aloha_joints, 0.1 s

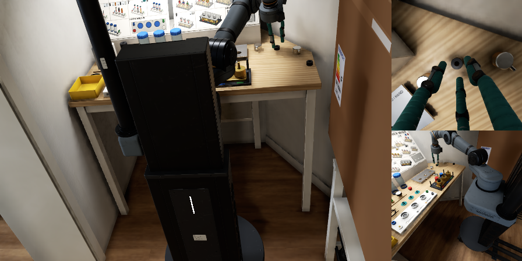R joints 43 -21 67 36 -22 74 134, 719 -325 867, 22 -11 -97, 5 -99 12, 44. Torso joints 712. Base. Camera -930 -234 1632, 78 18 -60, 11 -98 -15
[0.743, -0.371, 1.167, 0.623, -0.386, 1.299, 2.347, 0.34, 0.712, 0.000, 0.000, 0.000]

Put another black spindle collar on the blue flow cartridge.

[0.716, -0.330, 1.217, 0.585, -0.378, 1.290, 2.335, 0.34, 0.712, 0.000, 0.000, 0.000]
